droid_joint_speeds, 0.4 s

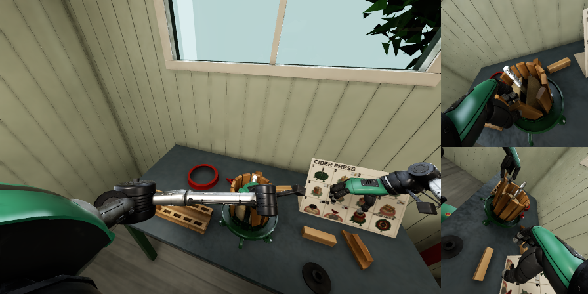R joints 55 32 -40 46 86 -84 -83, 563 -265 271, 0 0 -100, 13 99 0, 65, tips 15 6 124, 21 87 126, 4 87 126, -13 87 122, -27 89 109. L joints 45 27 -72 109 12 -100 103, 438 44 267, 8 -11 -99, -84 -54 -1, 9, tips 15 -34 124, 24 -57 125, 5 -57 124, -10 -43 56, -22 -42 51. Torso joints 435. Base. Camera 82 35 770, 75 32 -58, 39 -92 0

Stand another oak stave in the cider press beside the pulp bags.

[0.00, 0.00, 0.00, 0.00, 0.00, 0.00, 0.00, 0.33, 0.000, 0.000, 0.000, 0.000, 0.000, 0.000, 0.000, 0.000, 0.000, 0.000, 0.000, 0.000, 0.000, 0.000, 0.000, -0.01, -0.01, 0.00, -0.07, 0.01, 0.08, -0.03, 1.00, 0.000, 0.000, 0.000, 0.000, 0.000, 0.000, 0.000, 0.000, 0.000, 0.000, 0.000, 0.000, 0.000, 0.000, 0.000, 0.000, 0.000, 0.000, 0.000]
